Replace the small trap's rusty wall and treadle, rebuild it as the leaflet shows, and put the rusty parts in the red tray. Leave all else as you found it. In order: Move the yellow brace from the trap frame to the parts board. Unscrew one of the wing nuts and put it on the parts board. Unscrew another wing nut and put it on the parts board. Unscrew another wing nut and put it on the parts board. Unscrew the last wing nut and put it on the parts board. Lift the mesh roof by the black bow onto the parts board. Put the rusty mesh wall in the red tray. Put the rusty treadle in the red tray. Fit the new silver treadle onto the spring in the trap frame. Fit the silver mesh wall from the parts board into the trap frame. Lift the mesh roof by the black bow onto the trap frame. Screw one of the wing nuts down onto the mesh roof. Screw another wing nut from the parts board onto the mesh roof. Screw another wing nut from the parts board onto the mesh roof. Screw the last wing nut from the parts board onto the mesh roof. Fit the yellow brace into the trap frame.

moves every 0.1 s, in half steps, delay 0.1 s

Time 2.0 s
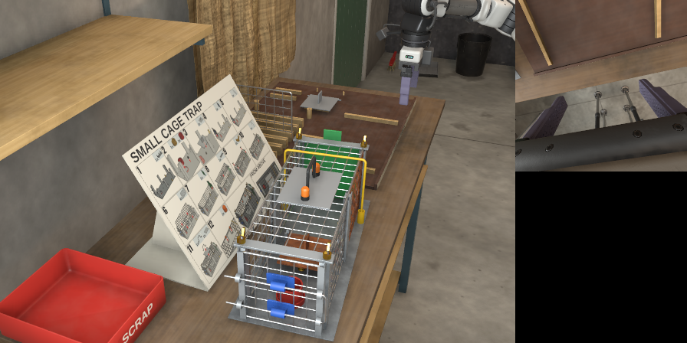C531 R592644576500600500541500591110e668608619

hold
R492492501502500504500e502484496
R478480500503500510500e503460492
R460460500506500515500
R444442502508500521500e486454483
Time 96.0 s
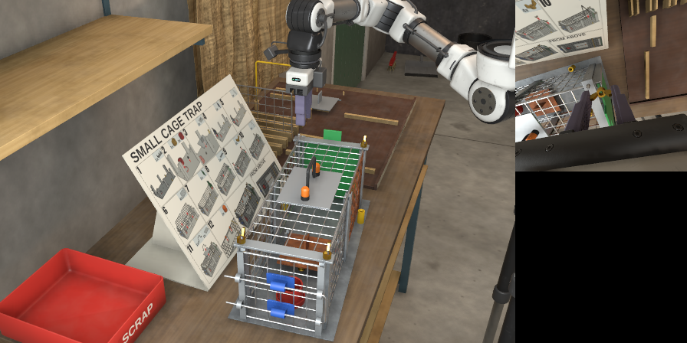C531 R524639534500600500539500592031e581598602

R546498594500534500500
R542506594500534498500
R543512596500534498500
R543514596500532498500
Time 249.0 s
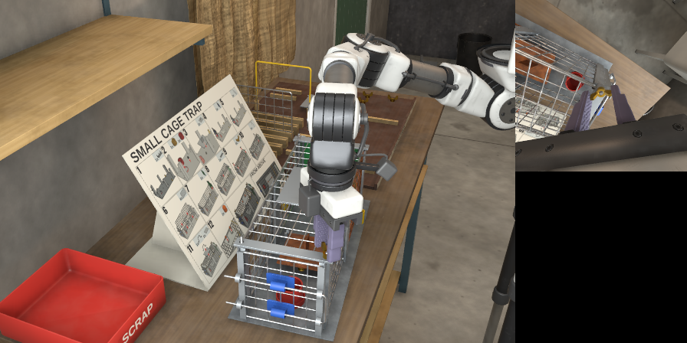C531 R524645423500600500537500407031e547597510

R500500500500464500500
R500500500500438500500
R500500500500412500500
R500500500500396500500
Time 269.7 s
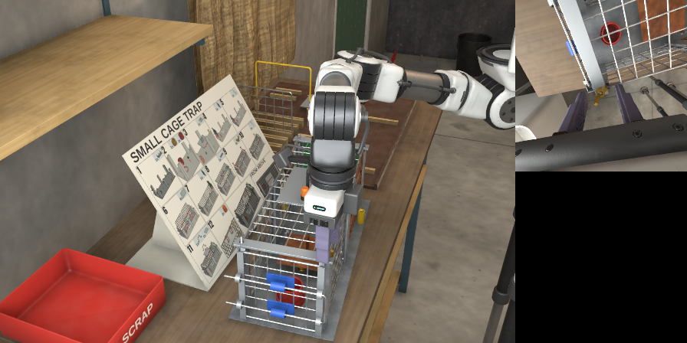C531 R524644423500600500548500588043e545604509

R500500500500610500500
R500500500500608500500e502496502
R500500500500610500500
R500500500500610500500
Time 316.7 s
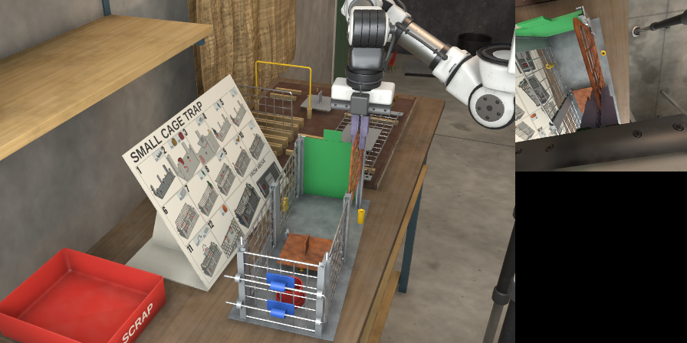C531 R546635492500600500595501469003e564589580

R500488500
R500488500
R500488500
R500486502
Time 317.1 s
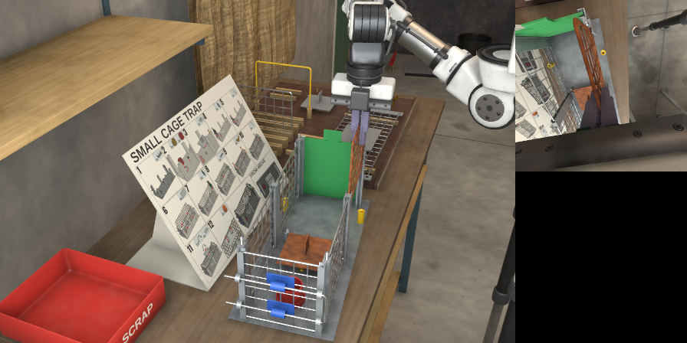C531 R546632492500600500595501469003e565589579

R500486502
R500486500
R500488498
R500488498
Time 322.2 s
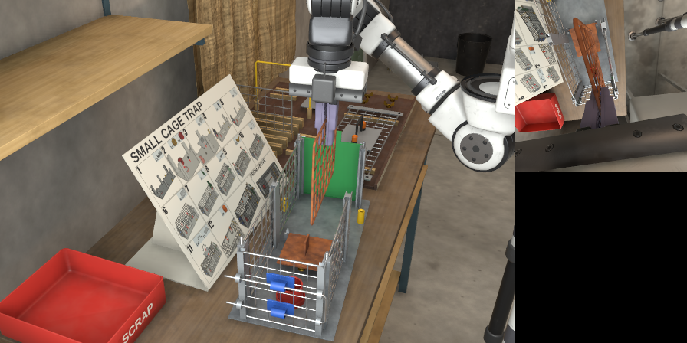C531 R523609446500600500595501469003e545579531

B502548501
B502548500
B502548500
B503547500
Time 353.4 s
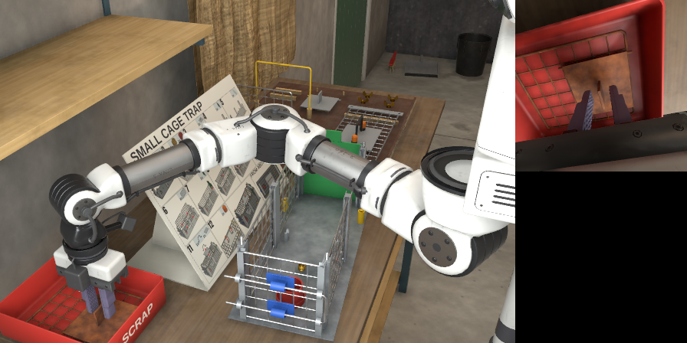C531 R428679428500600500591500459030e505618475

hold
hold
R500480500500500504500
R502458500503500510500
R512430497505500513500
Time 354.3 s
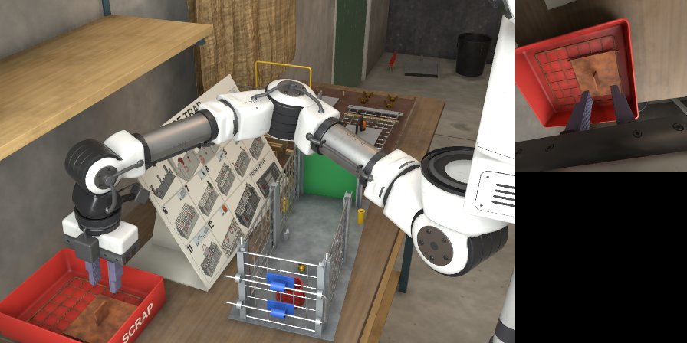C531 R434660427489599504591512460030e511608478

R572438500
R581446507500500498500
R588452511497500494500
R590454512497500492500
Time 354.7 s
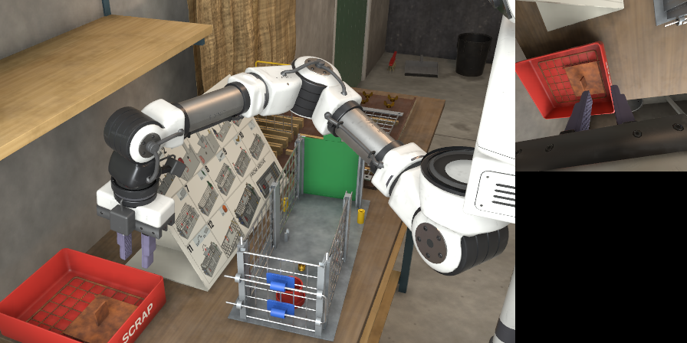C531 R449648427488599505591513460030e521599484

R590456516497500492500
R589454519497500492500
R589454523497500492500
R586460533497500492500
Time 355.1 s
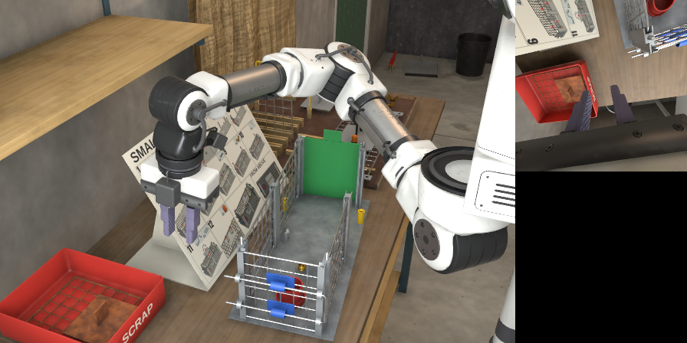C531 R468639430492600503591509460030e535595490

R585472545497500492500
R581484558
R576492566498500496500
R572498573498500496500
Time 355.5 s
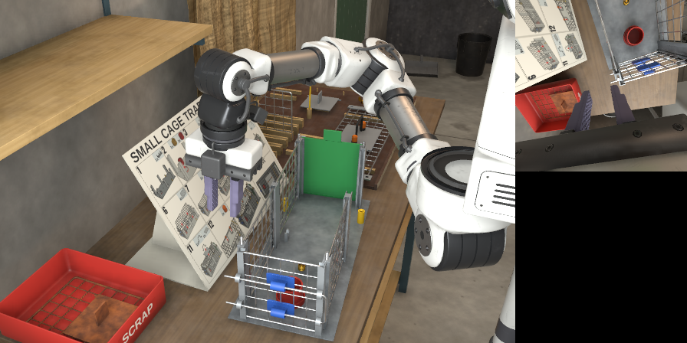C531 R485633439495600502591506460030e551596495

R570502575497500494500e608512514
R570504575e613500504
R568502573500500496500e616488491
R564500568500500496500e599498489
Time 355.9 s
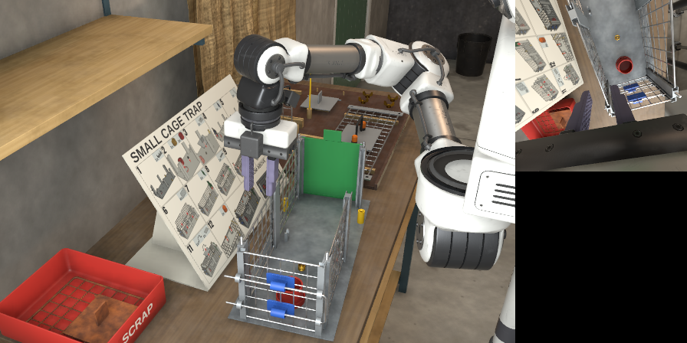C531 R499634454497600501591503460030e573599499

R555500560
R543500546e563502487
R530500533500500498500e552482480
R516500516
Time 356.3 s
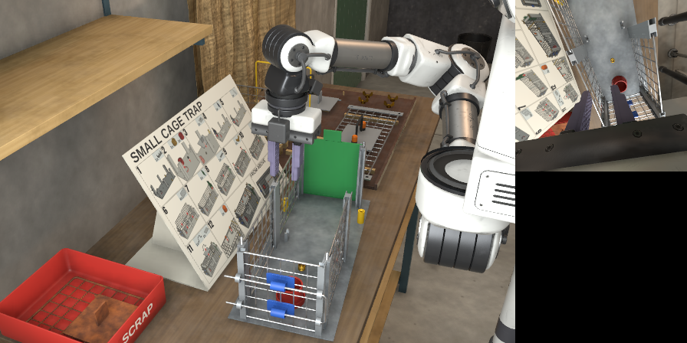C531 R510634465499600500591501460030e591600496

R505500506
hold
hold
hold
B500498500
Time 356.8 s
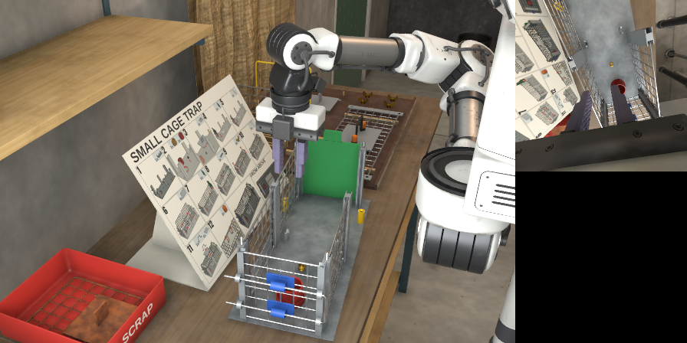C531 R511634466499600500591501459030e594598495

B500495500
B500492500
B499488500
B499485500
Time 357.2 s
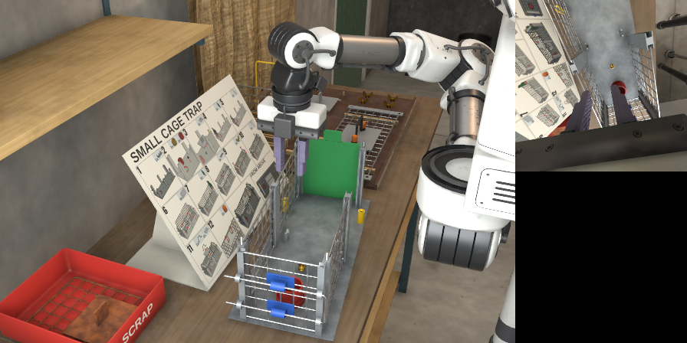C531 R512634468499600500591501459030e595597496

B499481500
B499478500
B498475500
B498472500
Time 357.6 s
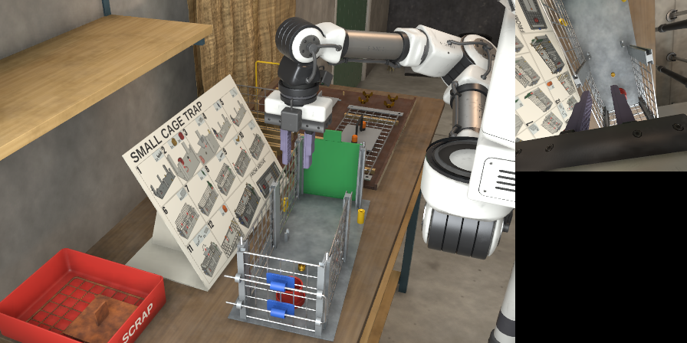C531 R516634476499600500591501459030e598597503

B498469500
B498466500
B498464500
B498461500
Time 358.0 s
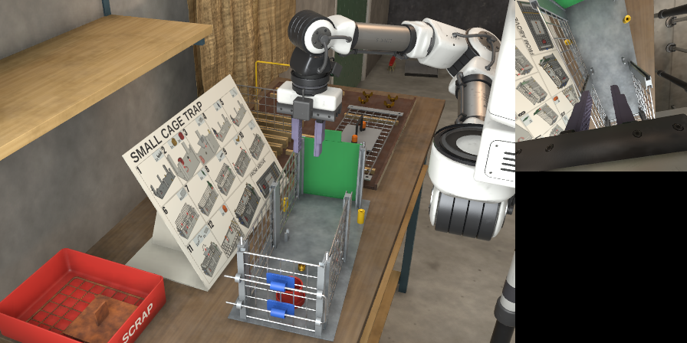C531 R522634487499600500591501459030e604597514

B498459500
B498458500
B498457500
B498455500
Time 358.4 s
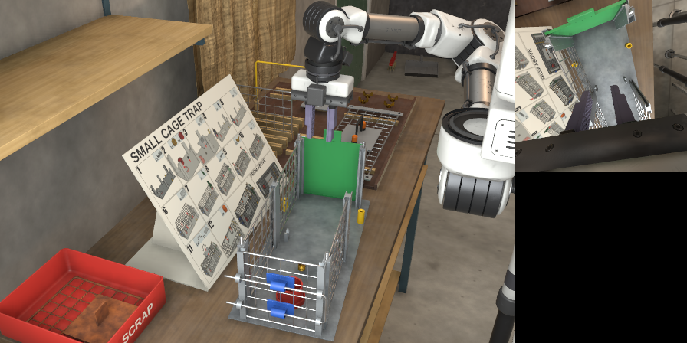C531 R529634502499600500591501459030e612597528

B497453500
B497453500
B497453500
B498452500
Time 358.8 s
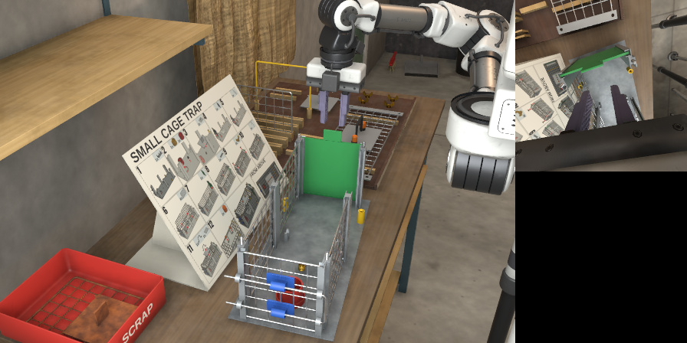C531 R538634519499600500591501459030e620597545

B497452500
B497452500
B497453500
B498454500
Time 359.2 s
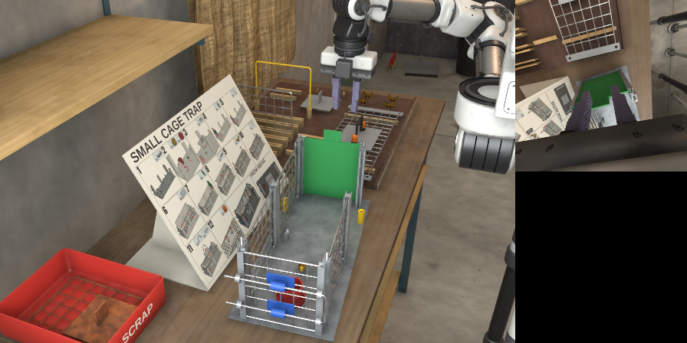C531 R547634537499600500591501459030e629598563

B498455500
B498456500
B498457500
B498459500
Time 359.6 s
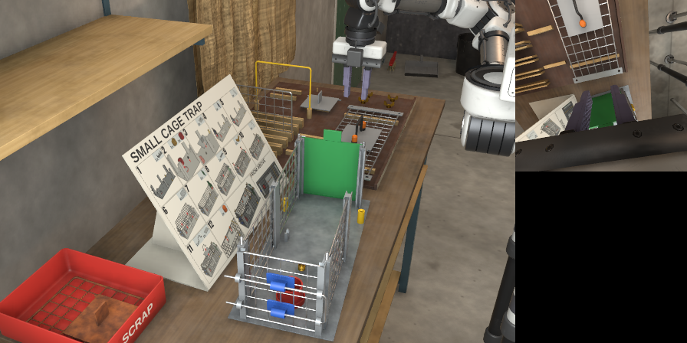C531 R555634553499600500591501459030e638598579

B498462500
B498464500
B498467500
B498469500
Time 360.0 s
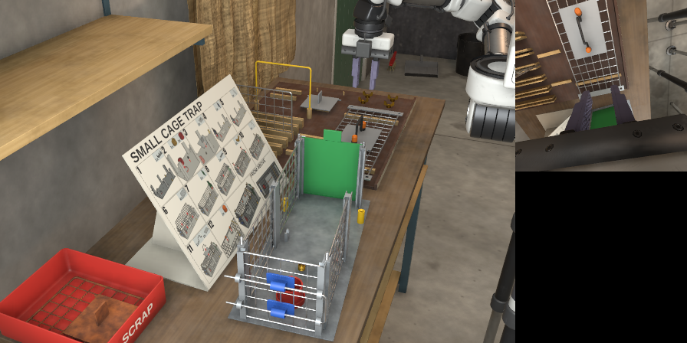C531 R562634567499600500591501459030e645598594

B498472500
B498474500
B499478500
B499481500
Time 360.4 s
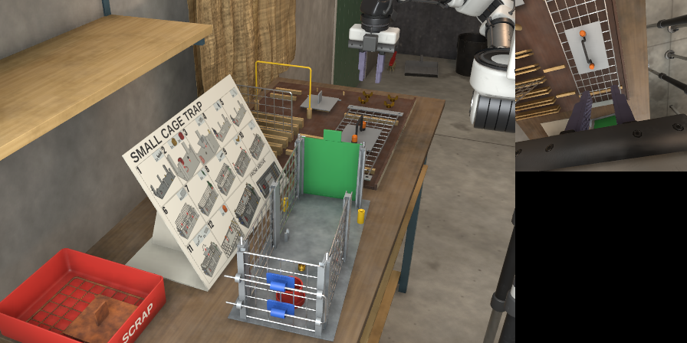C531 R568634577499600500591501459030e650598604

B499485500
B499488500
B500491500
hold
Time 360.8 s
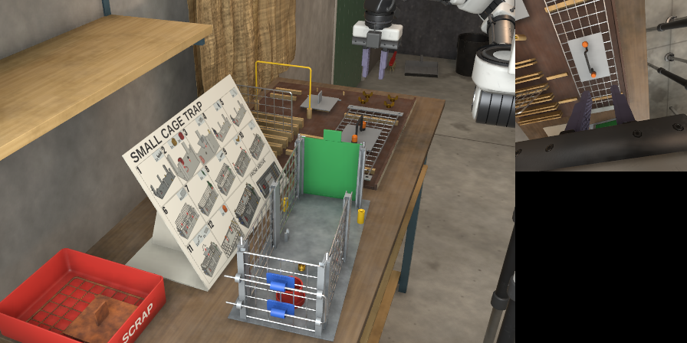C531 R570634582499600500591501459030e653598610

hold
hold
hold
hold
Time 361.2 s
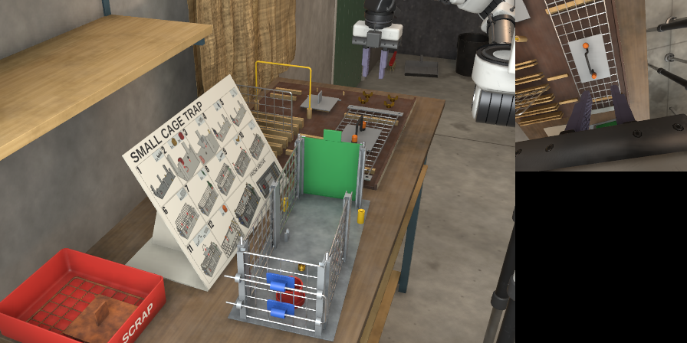C531 R570634583499600500591501459030e654598611

R496502519498500500494
R492502537
R487502562496500502500
R484504576496500502504e508506499
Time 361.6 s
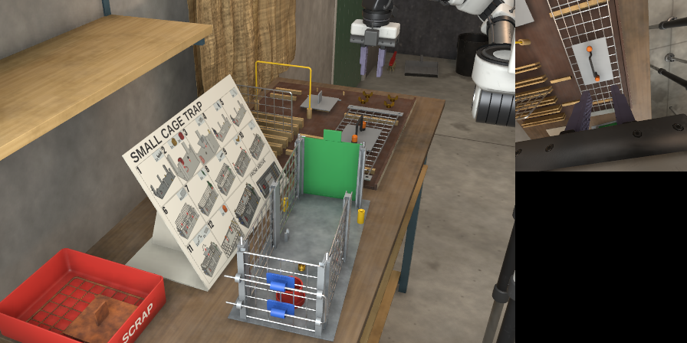C531 R569634588499600499591500460030e654599612

R483504584494500503500e509490493
R481504583
R481504583496500502500
R481504585496500502500
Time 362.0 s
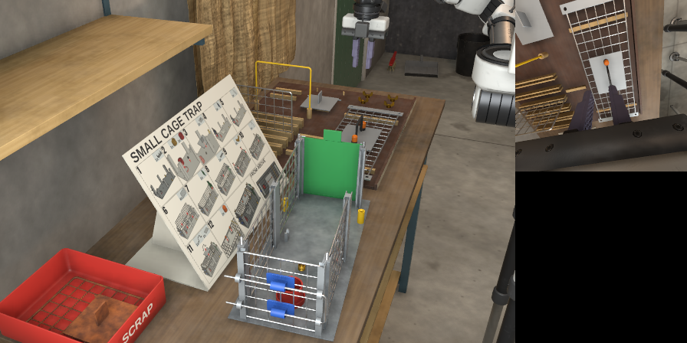C531 R566635605498600495591500460024e655599612

R479504587494500503500
R479504587496500502500
R481506585496500502500e475500507
R481506585496498502500e476482501
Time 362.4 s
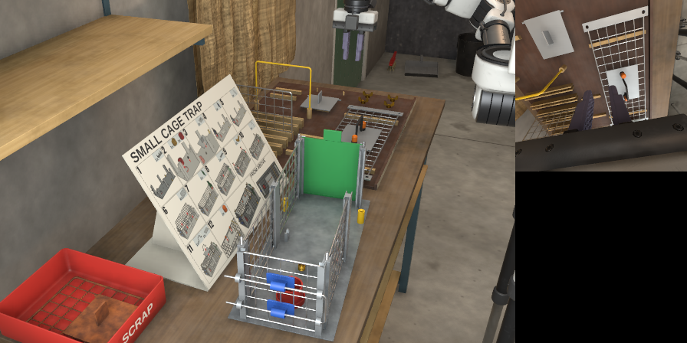C531 R562635622496600491591500460024e651603614

R479508585496498502500
R477514583496500502500
R474530577496500502500
R471544569496500502500
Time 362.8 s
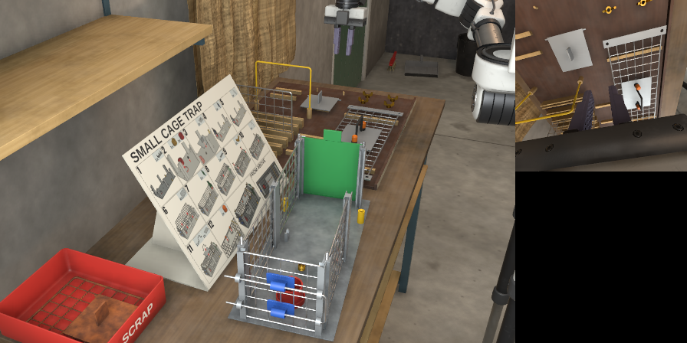C531 R558638640495599487592500460024e644602615

R468558558
R465564550498500502500
R466564542
R470556537
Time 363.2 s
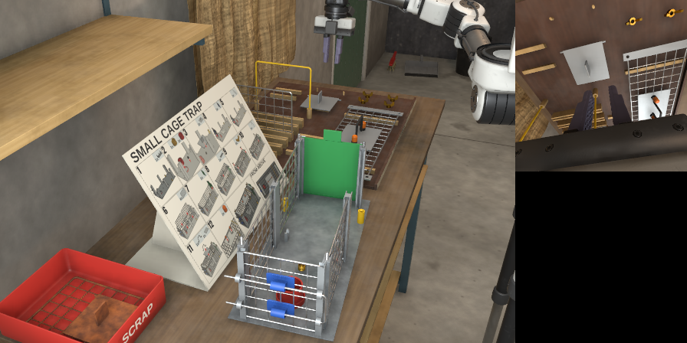C531 R552650652493599484592500460024e635609618

R479542526500500500500
R486530518
R493516509
R496506504500500502500
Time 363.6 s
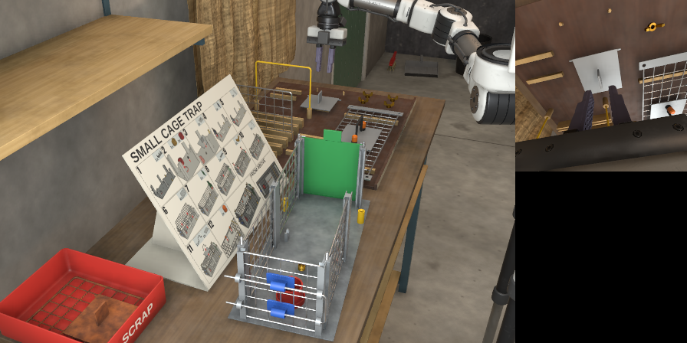C531 R548658657493598484592500460024e628614619

hold
hold
R500506498
R500514496
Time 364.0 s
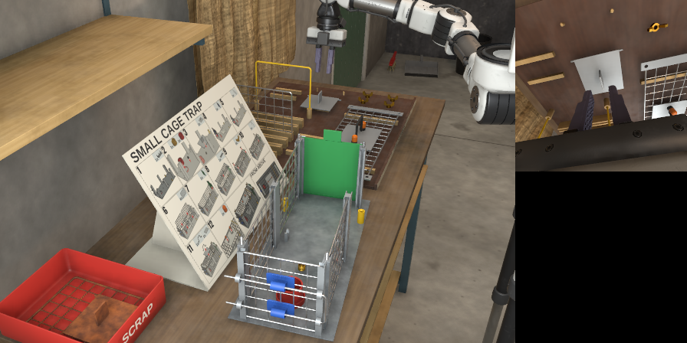C531 R548658657493598484592500460024e628614619

R497524494
R497528492
R497532492
R497532494
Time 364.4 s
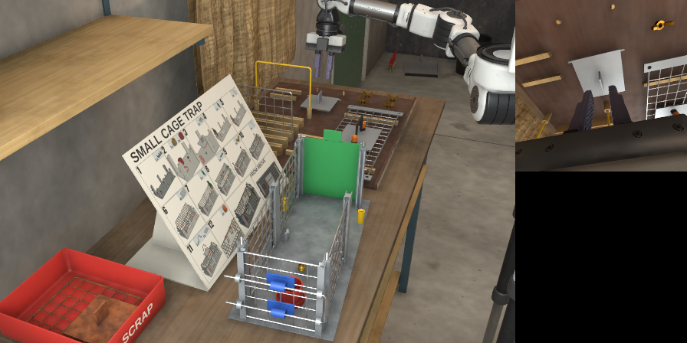C531 R547663656493598484592501460024e629616619

R497526494
R498518496
hold
hold
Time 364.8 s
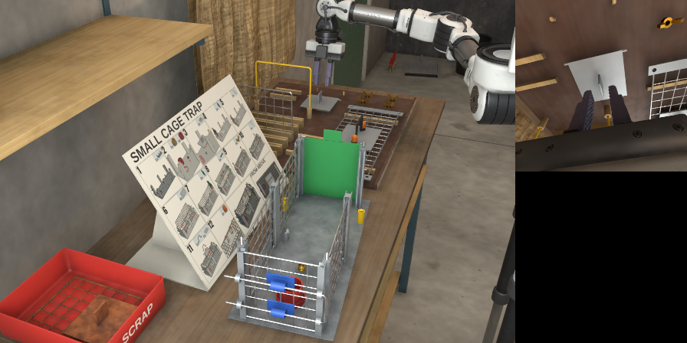C531 R547668655493598484592500460024e629619620

R500500500
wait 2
R500504498
R498510498
R498512498
R498512498
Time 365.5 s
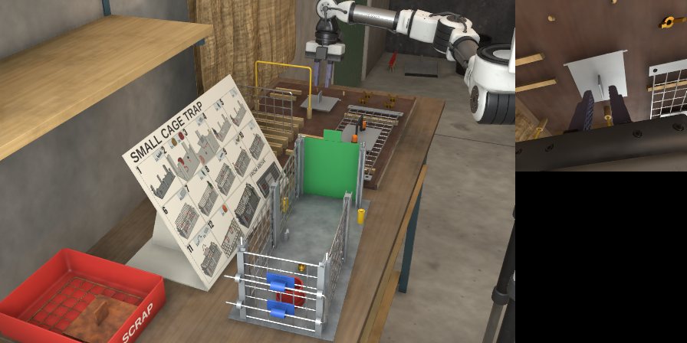C531 R547669655493598484592501460024e629620620

R498512496
R498512496
R500512498
R500512498
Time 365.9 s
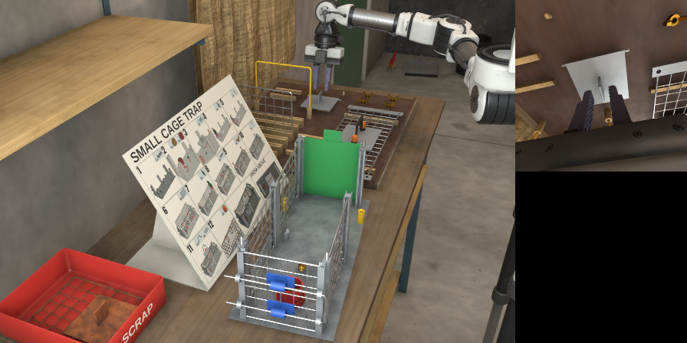C531 R546671654493598484592500460024e629621620

R500512498
R498512498
R500512498
R500512498
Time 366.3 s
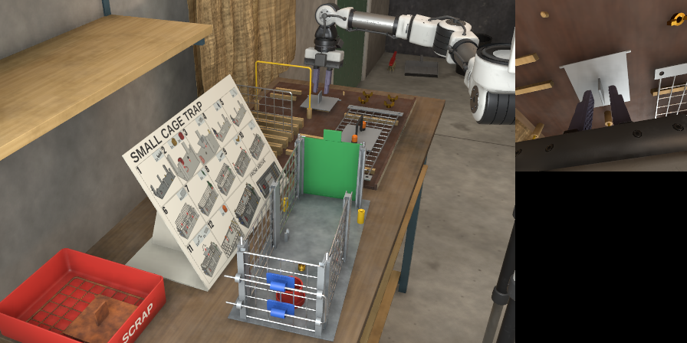C531 R546674654493598484592501460024e630622620

R500512498
R500510498
R500506500
hold
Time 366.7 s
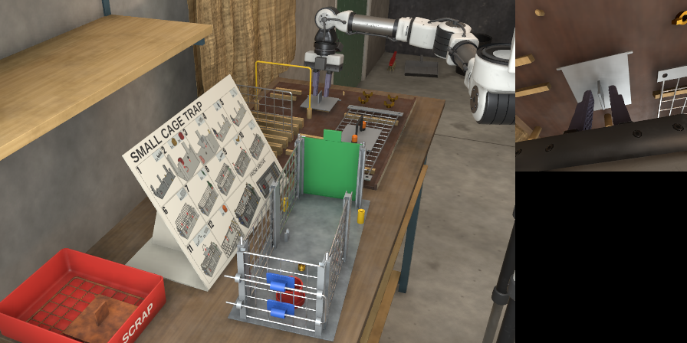C531 R546676653493598484592500460024e630623620

hold
hold
R500500500500500500476
hold
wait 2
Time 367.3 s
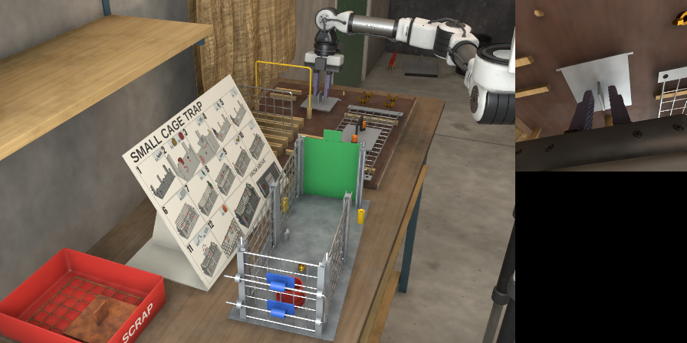C531 R546676653493598484592500460016e630623620

hold
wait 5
R500498500
R500494500
R500490500
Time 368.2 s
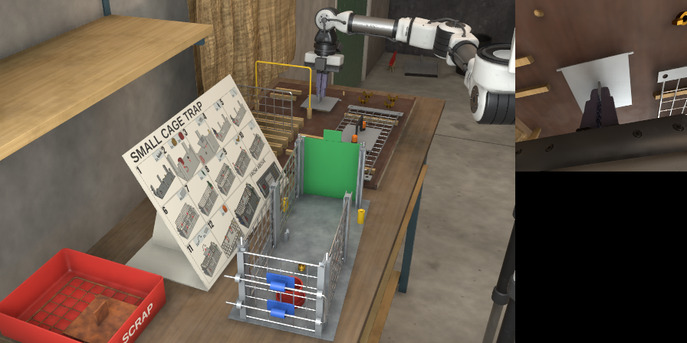C531 R546676653493598484592500460003e630623620

R500488500
R500490502
R500490502
R500490502
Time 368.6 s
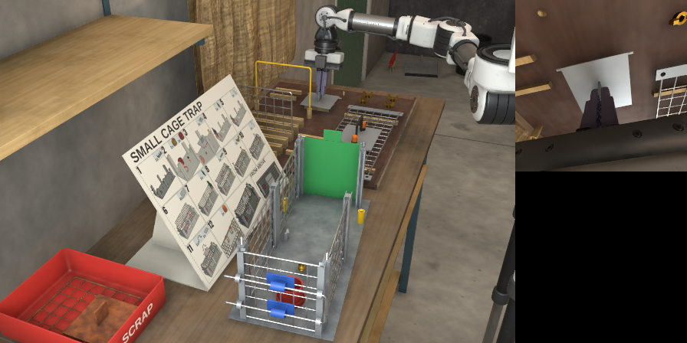C531 R546674653493598484592501460003e630622620

R502490500
R502490500
R502490502
R500490502
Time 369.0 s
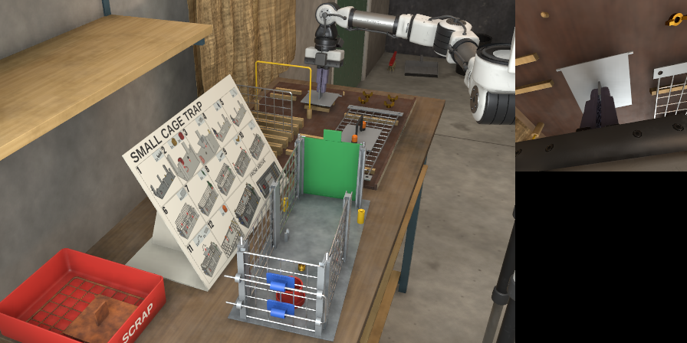C531 R546672654493598484592500460003e630621620

hold
hold
hold
R502480502
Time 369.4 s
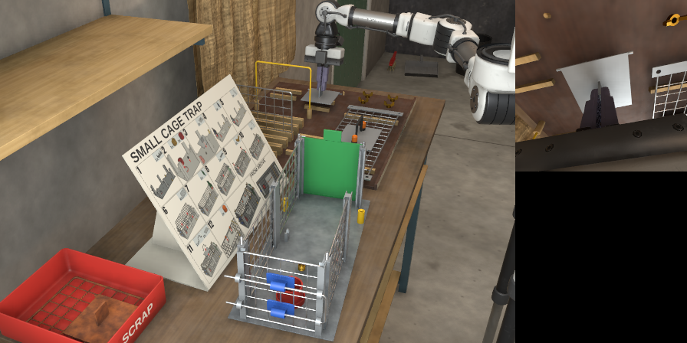C531 R546671654493598484592500460003e630621620

R504458504
R507432507
R507416505
R513408495
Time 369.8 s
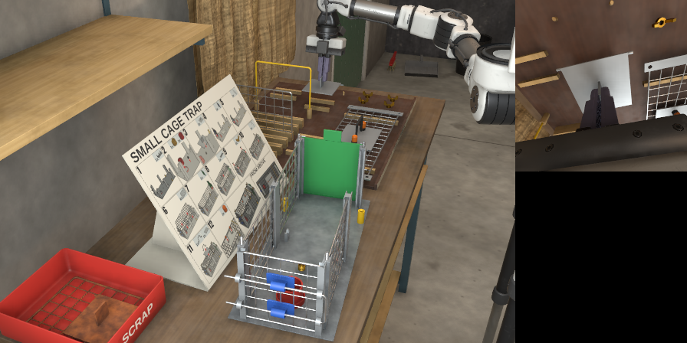C531 R547662655492598484592501460003e629617620

R522410480
R534420460
R542432445
R548444438e563466485
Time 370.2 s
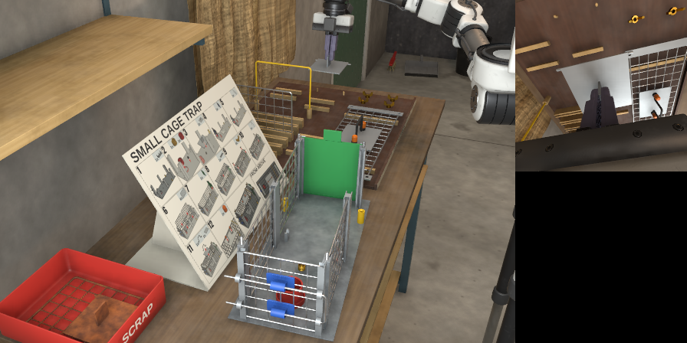C531 R552644649493599485592501460003e633608618

R547448437
R547448435
R545448431
R536454426
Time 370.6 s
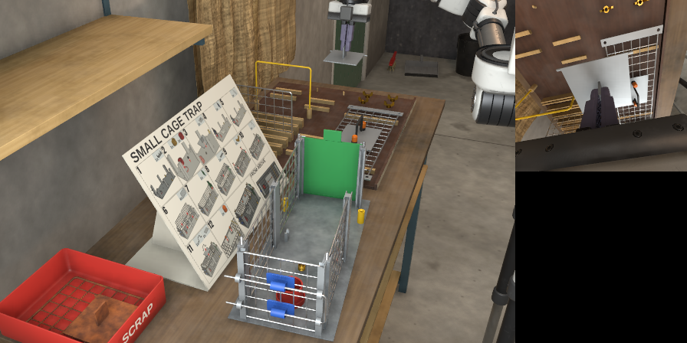C531 R562633636493599485592501460003e646602615

R521464417
R502476411
R484486407498498498500
R474496404
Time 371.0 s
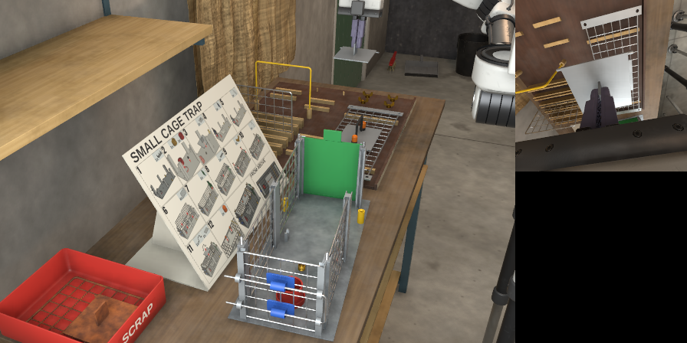C531 R565627619493599485592501460003e653597611

R471500403498496500500e486482498
R472500407
R472498407
R472500405500498500500
